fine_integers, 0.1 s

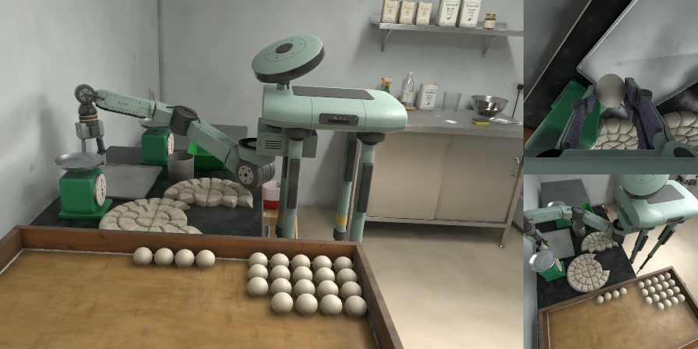R 824 -42 124, -9 8 -99, -70 -72 0, 44. Base. Camera 216 1521 717, -1 -93 -36, -100 -1 6
82392,-4161,12365,-28652,11645,1751,4394,0,0,0

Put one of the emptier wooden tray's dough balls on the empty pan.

84627,-3502,9787,-28734,11657,1462,4332,0,-1,0
